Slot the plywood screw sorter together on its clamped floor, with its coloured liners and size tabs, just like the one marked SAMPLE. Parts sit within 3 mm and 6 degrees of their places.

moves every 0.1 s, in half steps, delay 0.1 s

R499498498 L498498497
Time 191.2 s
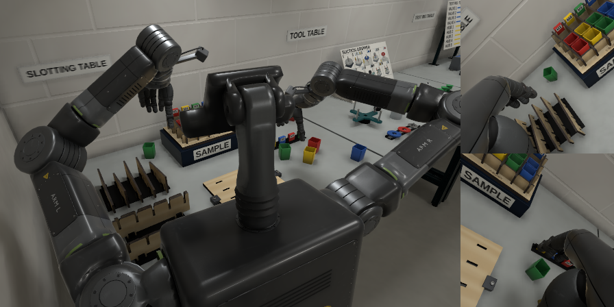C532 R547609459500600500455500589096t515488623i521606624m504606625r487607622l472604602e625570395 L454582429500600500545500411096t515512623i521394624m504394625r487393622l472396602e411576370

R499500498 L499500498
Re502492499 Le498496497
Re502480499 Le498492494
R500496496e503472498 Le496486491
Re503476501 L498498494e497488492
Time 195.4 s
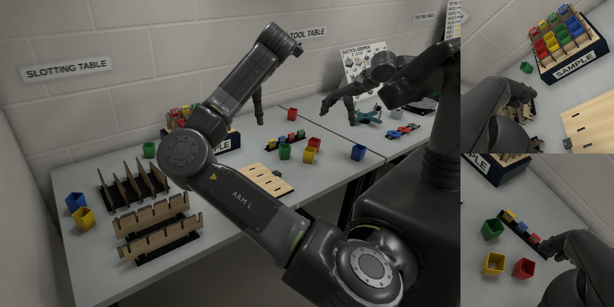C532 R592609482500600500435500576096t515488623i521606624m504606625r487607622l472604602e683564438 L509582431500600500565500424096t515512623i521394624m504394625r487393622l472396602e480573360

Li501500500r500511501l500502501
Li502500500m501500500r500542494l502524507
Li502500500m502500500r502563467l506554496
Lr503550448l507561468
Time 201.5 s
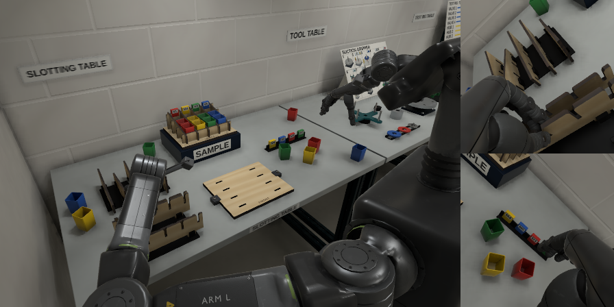C532 R592608482500600500435500576096t515488623i521606624m504606625r487607622l472604602e683564438 L443640402500600501554500416001t515462625i524445626m506445625r490460565l479461559e462603303

Lt503477490i497510496m499510495r500500497l500500497
L501496497i498511495m499511494r500500497
L501482497i498512495r500500497l501499498
L501460497r500500497l501499498
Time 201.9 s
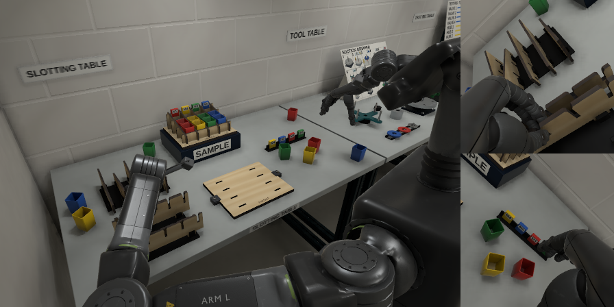C532 R592608482500600500435500576096t515488623i521606624m504606625r487607622l472604602e683564438 L443640402500600501554500416000t515460624i523445625m506445625r490460562l479460556e462603303

L500440500i498511496r500500497l501499498
L502428499e497470514
L508424505m500511495r500499497l500500498e496468517
L519432514501500502500e497472521
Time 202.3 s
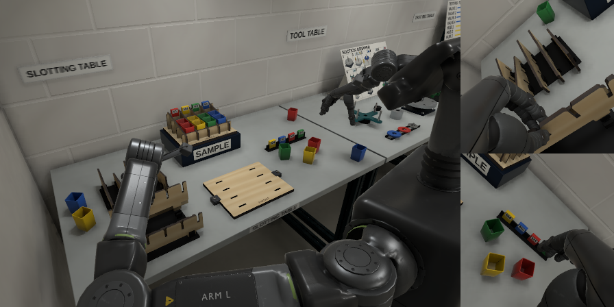C532 R592608482500600500435500576096t515488623i521606624m504606625r487607622l472604602e683564438 L444625403500600501554501416000t515460624i523445625m506445625r490459558l479459553e462598305

L537450531504500502500t502479491l500500498
L558466549507500503500
L573482562508500505500r499499499l500499499
L581492569509500506500
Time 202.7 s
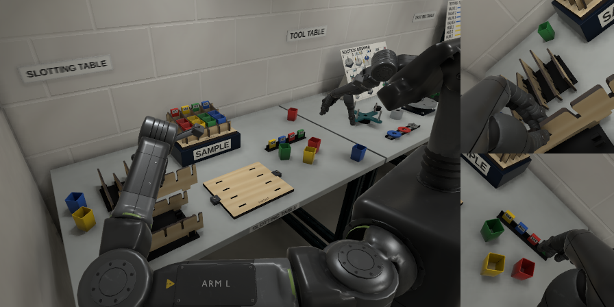C532 R592608482500600500435500576096t515488623i521606624m504606625r487607622l472604602e683564438 L454619412498600504554505416000t515460624i523445625m507445625r490459557l479459552e461596314

L583496573509500506500
L587500575509500506500r500499499l500500499e508498576
L586500573510500508500e512496578
L587498572512500507500e517498582
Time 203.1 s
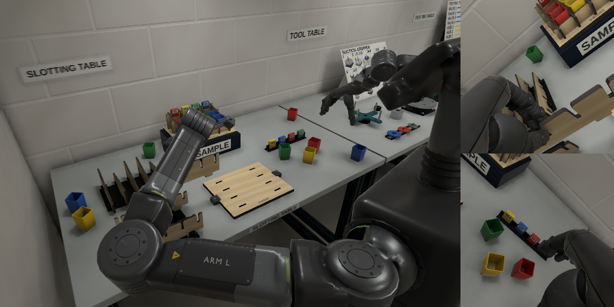C532 R592608482500600500435500576096t515488623i521606624m504606625r487607622l472604602e683564438 L470619427493599511554513417000t515460624i523446625m507446625r490458556l478459551e463595329

L587500572510500505500e522500581
L584498572510500505500
L586498573512500507500
L586502573512500507500
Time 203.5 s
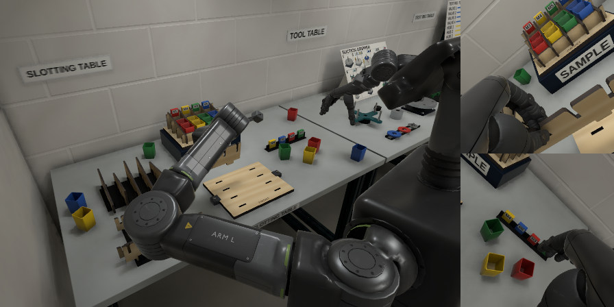C532 R592608482500600500435500576096t515488623i521606624m504606625r487607622l472604602e683564438 L490619445488598519553522418000t515460624i523445625m507445625r490457556l478459551e469596346

L584506572510500505500e545500585
L583514570509502506500e550502582
L565534553509500506500e542516561
R500496496 L537566528e523536533
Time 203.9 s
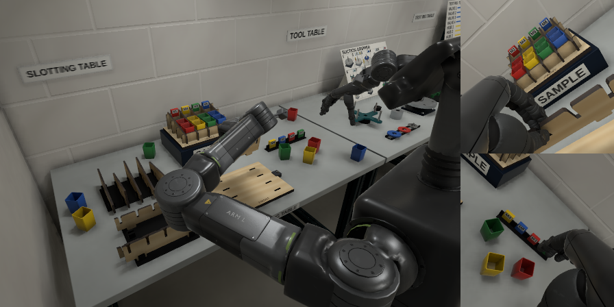C532 R592608482500600500435500576096t515488623i521606624m504606625r487607622l472604602e683563438 L504623457484596524552528419000t515460624i523445625m507445625r490457556l478459551e478597362

L513580508503500501500e508544509
L500568500
L498540497
L500518496
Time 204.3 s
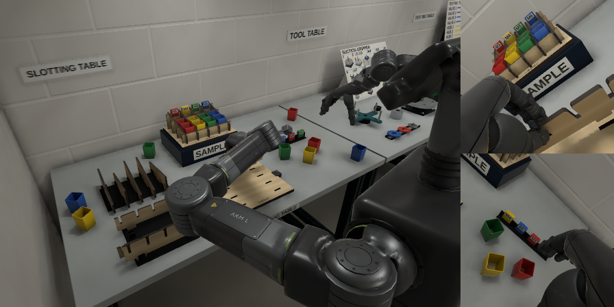C532 R592608482500600500435500576096t515488623i521606624m504606625r487607622l472604602e683564438 L505637459484596524552529420000t515460624i523445625m507445625r490457556l478459551e479604363

hold
hold
hold
hold
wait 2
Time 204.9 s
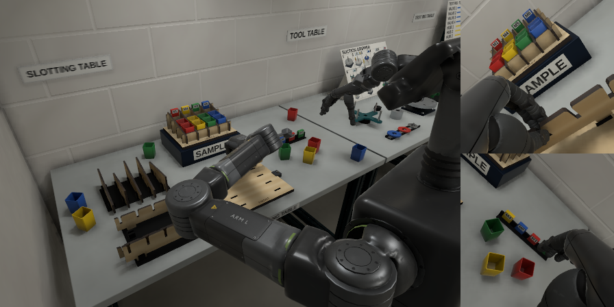C532 R592608482500600500435500576096t515488623i521606624m504606625r487607622l472604602e683564438 L505637459484596525552529420000t515460624i523445625m507445625r490457556l478459551e479605363

L500498496
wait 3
L498500497502500503500
L497504495502498506500
L497506495
L500506496501500502500
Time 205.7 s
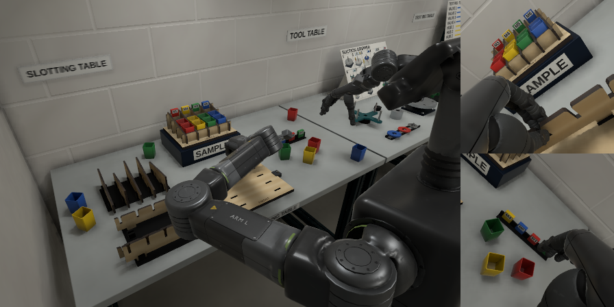C532 R592608482500600500435500576096t515488623i521606624m504606625r487607622l472604602e683564438 L505638458482595525552531420000t515460624i523445625m507445625r490457556l478459551e479605362

L502504496
L503502493
L505500492
L503500491
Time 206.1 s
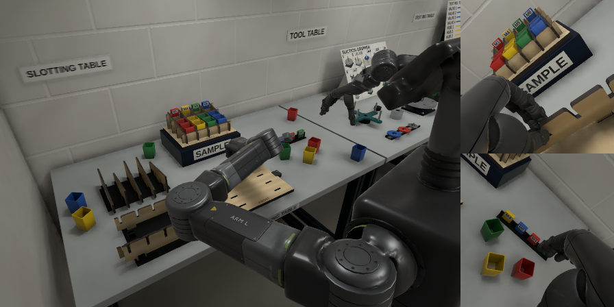C532 R592608482500600500435500576096t515488623i521606624m504606625r487607622l472604602e683564438 L505639458481595525551532420000t515460624i523445625m507445625r490457556l478459551e479606362

L504500488
L506502487
L500502496493500497500
L493500507486500493500
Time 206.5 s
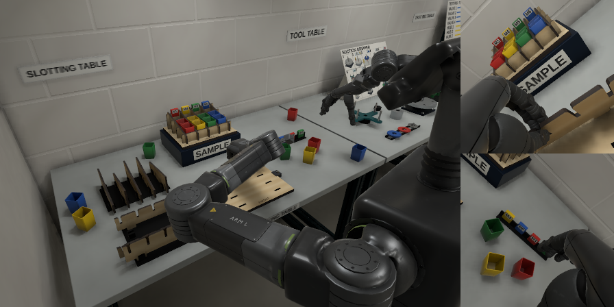C532 R592608482500600500435500576096t515488623i521606624m504606625r487607622l472604602e683564438 L506640456481595525551531420000t515460624i523446625m507446625r490457556l478459551e478607362

L486498519479498485500
L482502524475498483500
R499498498 L482506524475500483500e519482526
L485510517480502487500
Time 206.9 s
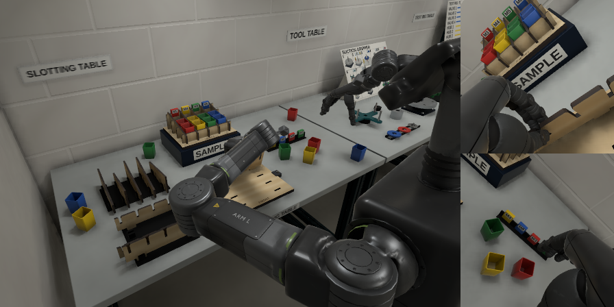C532 R592608482500600500435500576096t515488623i521606624m504606625r487607622l472604602e683564438 L504640460490599511554514417000t515460624i523446625m507446625r490457556l478459551e482603366

L491510508488500493500
Li498510496m498512494r500499500
hold
L500502496
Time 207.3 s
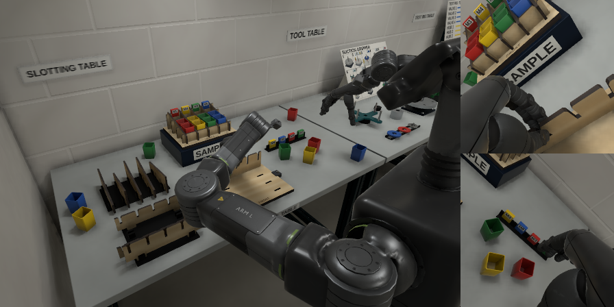C532 R592608482500600500435500576096t515488623i521606624m504606625r487607622l472604602e683564438 L503641462495600503554506416000t515460624i523446625m506446625r490457556l478459551e483603368

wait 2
Lt501489496i499505498m500506497
Lt501500500i500501500m500501500
Lt500501500i500499500m500499500
Lt500501500i500498500m500498500
Lt500501500i500498500m500498500
